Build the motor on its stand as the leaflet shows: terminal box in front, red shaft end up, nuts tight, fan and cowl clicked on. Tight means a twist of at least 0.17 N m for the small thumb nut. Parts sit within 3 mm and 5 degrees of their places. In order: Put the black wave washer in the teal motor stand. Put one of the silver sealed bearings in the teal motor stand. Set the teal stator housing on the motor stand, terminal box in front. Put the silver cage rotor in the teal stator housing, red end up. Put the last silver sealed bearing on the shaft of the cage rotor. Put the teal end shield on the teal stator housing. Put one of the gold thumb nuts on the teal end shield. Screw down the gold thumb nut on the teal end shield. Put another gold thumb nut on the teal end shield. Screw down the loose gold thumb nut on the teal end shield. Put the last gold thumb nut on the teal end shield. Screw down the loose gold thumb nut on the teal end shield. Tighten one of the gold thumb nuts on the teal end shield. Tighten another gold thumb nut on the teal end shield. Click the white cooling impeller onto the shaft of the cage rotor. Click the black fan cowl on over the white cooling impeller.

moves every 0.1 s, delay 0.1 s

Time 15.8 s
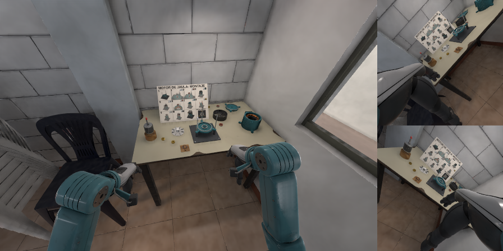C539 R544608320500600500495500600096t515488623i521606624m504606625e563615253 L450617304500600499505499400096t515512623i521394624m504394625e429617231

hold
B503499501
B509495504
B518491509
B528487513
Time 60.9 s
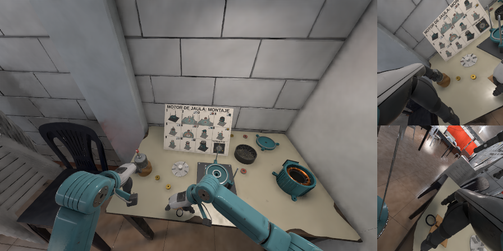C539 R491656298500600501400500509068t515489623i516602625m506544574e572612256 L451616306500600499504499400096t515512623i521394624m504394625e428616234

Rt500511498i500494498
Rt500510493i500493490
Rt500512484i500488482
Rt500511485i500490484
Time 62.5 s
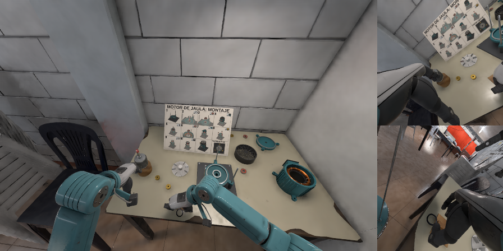C539 R491658299500600501400500509026t516519606i516575607m506544574e572612256 L451616306500600499504499400096t515512623i521394624m504394625e428616234

R500509500
R499506500
hold
hold
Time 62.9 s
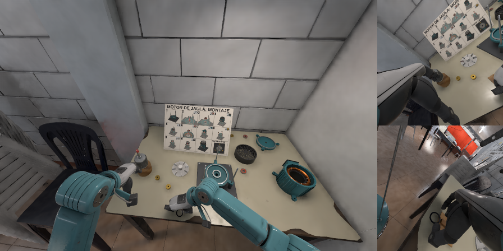C539 R491662299500600501400500509026t516519606i516575607m506544574e571613256 L451616306500600499504499400096t515512623i521394624m504394625e428616234

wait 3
R500503501
R500506501
R500508501
R500508501
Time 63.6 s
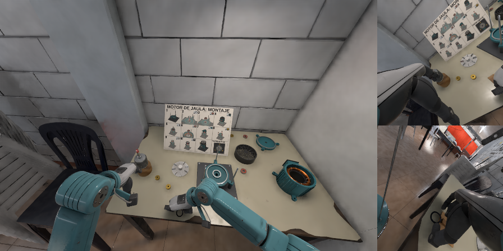C539 R490663299500600501400500509026t516519606i516575607m506544574e571613256 L451616306500600499504499400096t515512623i521394624m504394625e428616234

R500506500
R500504500
R500502500
hold
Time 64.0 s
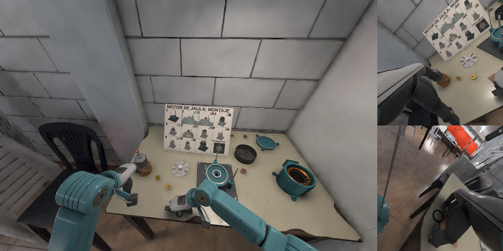C539 R490666299500600501400500509026t516519606i516575607m506544574e571613256 L451616306500600499504499400096t515512623i521394624m504394625e428616234

hold
Ri500501501
R500501500
hold
R500502500
hold
R500501500
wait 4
R501501500t501505500i500496501
hold
Rt501504500i501495500
R501502499i501495500
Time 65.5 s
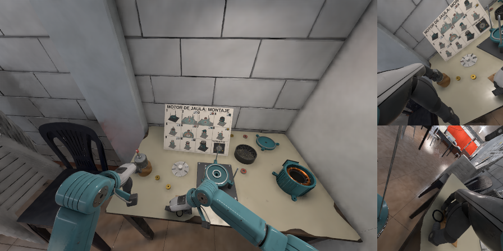C539 R490666299499600501400499509021t516522606i517573608m506544574e571613256 L451616306500600499504499400096t515512623i521394624m504394625e428616234

Ri500495500
Rt500502500i500496500
Rt500503500i500496500
Rt501504500i501496501
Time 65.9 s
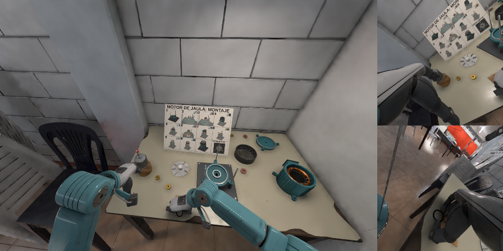C539 R491666299500600501400500509017t517524606i517567607m506544574e571613255 L451616306500600499504499400096t515512623i521394624m504394625e428616234

R500501500t501500500i500499500
Rt500502499i500498499m500500498
Rm500500497
Rt500504499i500496499m500500497
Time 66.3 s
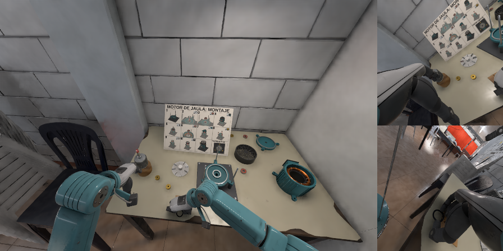C539 R491666299500600501400500509015t517525606i517566607m506544573e571613255 L451616306500600499504499400096t515512623i521394624m504394625e428616234

Rm500500497
Rm500500497
R500501500t500502499m500500497
hold
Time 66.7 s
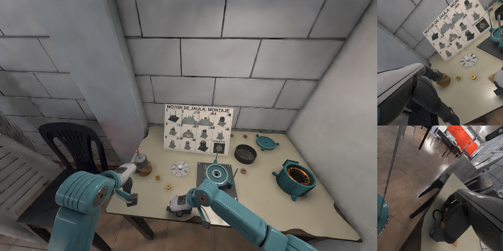C539 R491666299500600501400500509014t517526606i517566607m506544569e571613255 L451616306500600499504499400096t515512623i521394624m504394625e428616234

Rm500500497
hold
hold
R500496500m500501498
R500490500
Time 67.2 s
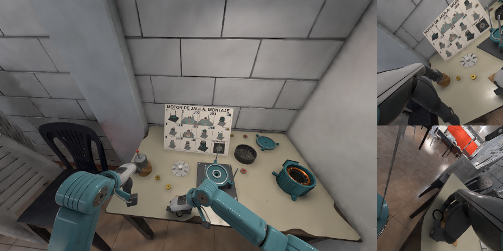C539 R491666299500600501400500509013t517526606i517566607m506544566e571613256 L451616306500600499504499400096t515512623i521394624m504394625e428616234

R499480501
R500470501
R504460503500499500500
R508454507499498500500
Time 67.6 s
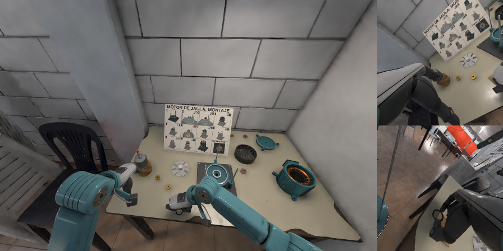C539 R491658299500600501400500509014t517527606i517566608m506545564e572612257 L451616306500600499504499400096t515512623i521394624m504394625e428616234

R513451512499496500500
R517452515499494500500
R521453518500494500500
R522454519500494500500
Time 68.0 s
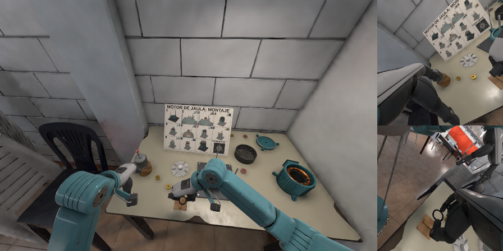C539 R496638303500600501400500504013t517527606i517566608m506545564e576608265 L451616306500600499504499400096t515512623i521394624m504394625e428616234

R523455520499493499500
R525456521499493499500e506480526
R529461525499492500500
R533469528499491500500
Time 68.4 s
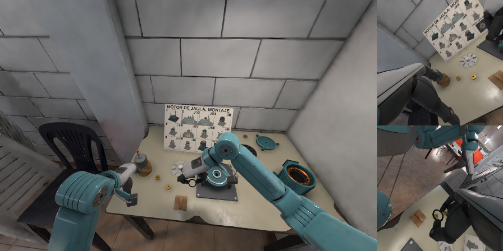C539 R506618312500600501400500494013t517527606i517566608m506545564e580600276 L451616306500600499504499400096t515512623i521394624m504394625e428616234

R537480532500489500500
R540491535500488500500
R540500535500487500500
R539508534500488499500
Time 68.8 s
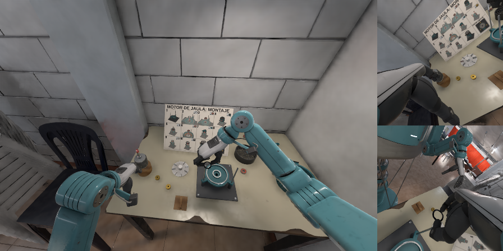C539 R521609325499600500402499479013t517527606i517566608m506545564e585591284 L451616306500600499504499400096t515512623i521394624m504394625e428616234

R532522528500491499500
R524535520500494499500
R513546510
R505551503
